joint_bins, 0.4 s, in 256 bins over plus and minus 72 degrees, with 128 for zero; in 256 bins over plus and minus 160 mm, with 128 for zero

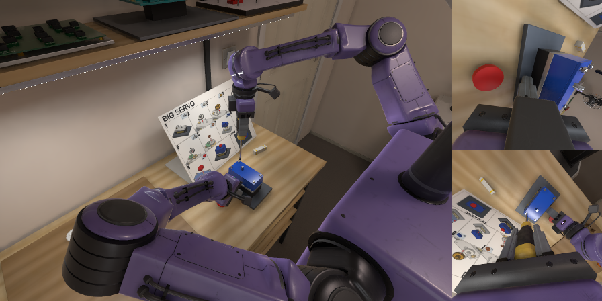R joints 136 12 57 87 -15 -93 29, 484 -22 1107, 0 0 -100, -81 59 0, 30. L joints 118 39 38 121 -49 -17 52, 418 46 889, 7 -63 -77, 8 -77 64, 0. Torso joints 750. Base. Camera 108 388 1523, 54 -49 -68, -67 -75 1

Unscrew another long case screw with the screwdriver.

142 114 108 128 149 139 196 55 128 128 128 128 128 128 128 1 128 128 128 128
